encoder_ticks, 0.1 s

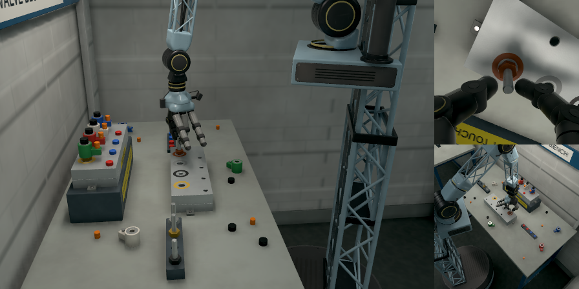R joints -12 49 4 122 -19 10 -103, 563 137 128, 0 0 -100, -72 70 0, 20, tips 0 -23 176, 30 125 157, 0 20 178, -30 125 157. Torso joints 767. Base. Camera 123 1445 684, 20 -90 -39, -97 -23 1
1915,2605,2095,3434,1830,2160,879,20,0,-23,176,30,125,157,0,20,178,-30,125,157,767,0,0,2048

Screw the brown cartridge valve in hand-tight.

1950,2608,2133,3435,1691,2169,704,19,0,-22,175,30,124,157,0,19,178,-30,124,157,767,0,0,2048
